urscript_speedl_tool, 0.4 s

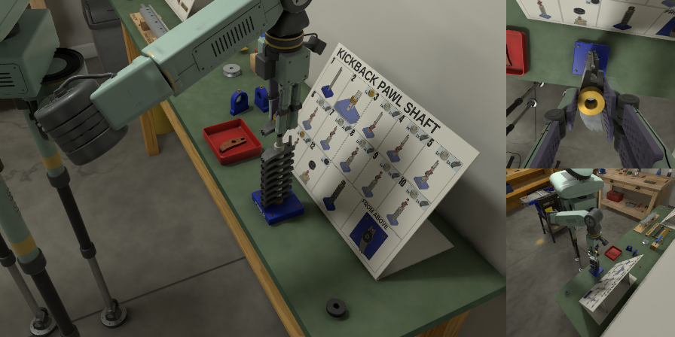R 50 519 721, 0 100 0, 54 0 -84, 27. Base. Camera 761, 0 67 74, 100 0 0

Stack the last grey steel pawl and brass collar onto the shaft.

speedl(in_tool([0.000, -0.001, 0.008, 0.00, 0.00, 0.00]), a=5)
rq_move(202)
set_base([0.000, 0.000, 0.000])
